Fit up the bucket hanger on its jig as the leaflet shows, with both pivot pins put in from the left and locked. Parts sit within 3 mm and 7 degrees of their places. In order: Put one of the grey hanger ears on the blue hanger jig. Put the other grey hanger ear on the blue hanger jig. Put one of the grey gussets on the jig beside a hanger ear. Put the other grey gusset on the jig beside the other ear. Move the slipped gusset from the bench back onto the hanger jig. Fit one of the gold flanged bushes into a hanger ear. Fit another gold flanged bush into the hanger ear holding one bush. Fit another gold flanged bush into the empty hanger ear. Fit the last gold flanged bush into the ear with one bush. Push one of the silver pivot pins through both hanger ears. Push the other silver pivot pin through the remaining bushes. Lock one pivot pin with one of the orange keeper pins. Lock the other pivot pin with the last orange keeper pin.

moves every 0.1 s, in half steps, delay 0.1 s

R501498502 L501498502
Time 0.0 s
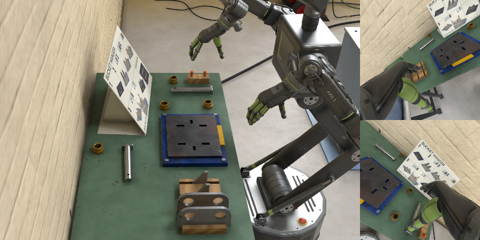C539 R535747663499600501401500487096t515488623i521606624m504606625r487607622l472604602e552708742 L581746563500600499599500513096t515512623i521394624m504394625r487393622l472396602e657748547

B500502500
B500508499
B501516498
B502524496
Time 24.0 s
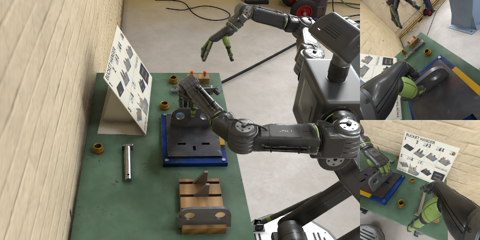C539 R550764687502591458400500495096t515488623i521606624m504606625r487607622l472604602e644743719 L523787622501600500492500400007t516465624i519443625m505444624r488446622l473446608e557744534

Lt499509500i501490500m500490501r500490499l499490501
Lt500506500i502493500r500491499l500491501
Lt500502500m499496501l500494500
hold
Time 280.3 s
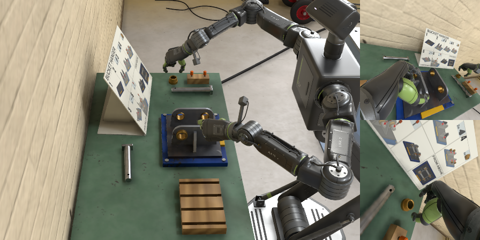C539 R503794710498594534400500495031t515515624i515579625m506543574r490540566l478539560e588734740 L536768583497554584600501503036t515488624i515417625m506456574r490460566l478461560e620749493

R502498499
R502498499
L503498501
R503500501
R503510501
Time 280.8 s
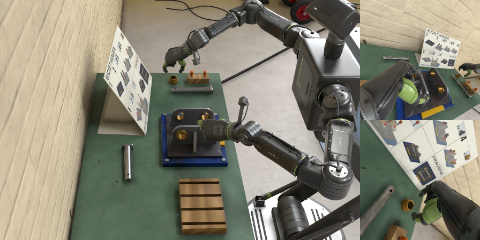C539 R503794709498594534400500495031t515515624i515579625m506543574r490540566l478539560e588734740 L536768583497554584600501503036t515488624i515417625m506456574r490460566l478461560e620749493

R504522502e495500496
R502534503e496508498
R501540502e496514498
R503534501
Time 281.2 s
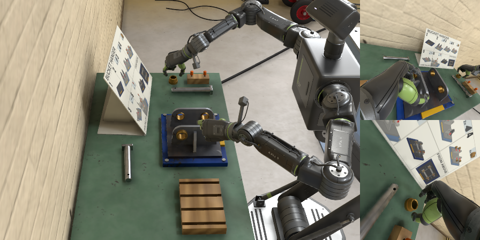C539 R503800710498594534400500495031t515515624i515579625m506543574r490540566l478539560e587735740 L536768583497554584600501503036t515488624i515417625m506456574r490460566l478461560e620749493

R503518501
R503506501
hold
hold
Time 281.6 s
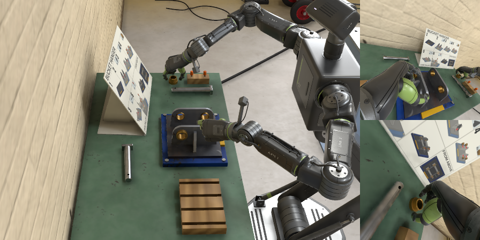C539 R503804710498594534400500496031t515515624i515579625m506543574r490540566l478539560e587737739 L536768583497554584600501503036t515488624i515417625m506456574r490460566l478461560e620749493

hold
Rt500505500i500495500
hold
Rt500505500i500495500
Rt500504500i500495500
Rt500503500i500495500
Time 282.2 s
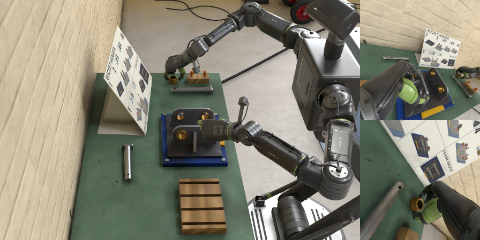C539 R503804710498594534400500495025t515519624i515574625m506543574r490540566l478539560e587737739 L536768583497554584600501503036t515488624i515417625m506456574r490460566l478461560e620749493

Rt500503500i500495500
Rt500503500i500494500
Rt500504500i500500499
Ri500501500
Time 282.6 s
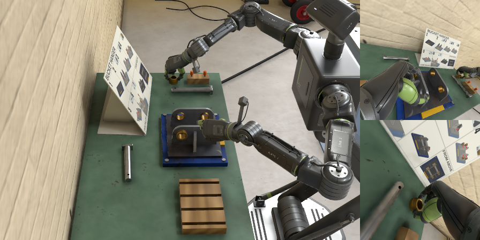C539 R503804710498594534400500495019t516522624i515569626m507543574r490540566l478539560e587737739 L536768583497554584600501503036t515488624i515417625m506456574r490460566l478461560e620749493

Rt500506499i501492498m500500499r500500499
Rt500512497i502483496m500500497r500500497l501500498
Rt501519495i503478494
Rm500500497r500500497l501500497
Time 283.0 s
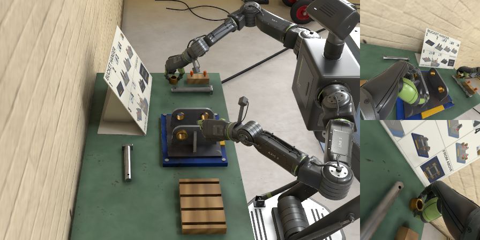C539 R503804710498594534400500495016t515524624i515567625m507543572r490540564l479539559e587737739 L536768583497554584600501503036t515488624i515417625m506456574r490460566l478461560e620749493

Rt502520494m500500497r500500497
Rm500500497r500500497l501500498
Rm500500497r500500497l500500498
hold
